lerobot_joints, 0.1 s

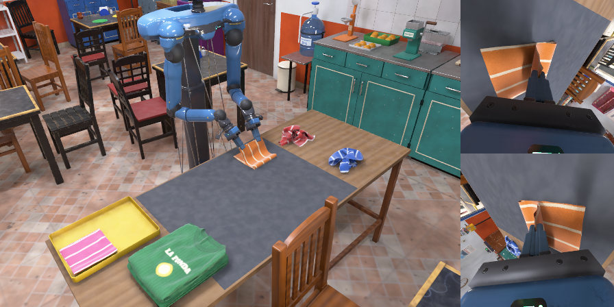R joints -23 -15 116 -7 -59 -69, 465 -73 883, 65 17 -74, -75 0 -66, 2. L joints -27 -14 114 -10 -60 -65, 465 55 881, 65 -17 -74, 75 0 66, 2. Torso joints 721. Base. Camera 1738 -1190 1981, -65 52 -56, 65 76 -3
{"right_j1.pos": -23.4, "right_j2.pos": -14.7, "right_j3.pos": 115.6, "right_j4.pos": -6.7, "right_j5.pos": -59.4, "right_j6.pos": -69.3, "right_grip.pos": 2, "left_j1.pos": -27.1, "left_j2.pos": -13.5, "left_j3.pos": 114.2, "left_j4.pos": -9.8, "left_j5.pos": -59.5, "left_j6.pos": -64.6, "left_grip.pos": 2, "t1.pos": 720.8, "forward.pos": 0.0, "left.pos": 0.0, "turn_left.pos": 0.0}

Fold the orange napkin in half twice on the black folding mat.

{"right_j1.pos": -23.5, "right_j2.pos": -15.2, "right_j3.pos": 115.5, "right_j4.pos": -7.0, "right_j5.pos": -58.1, "right_j6.pos": -69.1, "right_grip.pos": 0, "left_j1.pos": -27.5, "left_j2.pos": -13.9, "left_j3.pos": 114.2, "left_j4.pos": -10.6, "left_j5.pos": -58.6, "left_j6.pos": -63.9, "left_grip.pos": 0, "t1.pos": 720.8, "forward.pos": -0.1, "left.pos": 0.0, "turn_left.pos": 0.0}
